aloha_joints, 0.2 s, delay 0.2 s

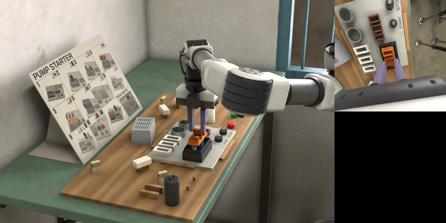R joints -73 104 87 124 77 84 30, 630 64 105, 0 -1 -100, -99 -16 0, 23. Torso joints 587. Camera -35 1311 791, 48 -78 -41, -86 -51 -3
[-1.266, 1.813, 1.525, 2.161, 1.338, 1.472, 0.520, 0.21, 0.587]

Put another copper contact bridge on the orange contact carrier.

[-1.264, 1.801, 1.549, 2.167, 1.361, 1.458, 0.516, 0.13, 0.587]
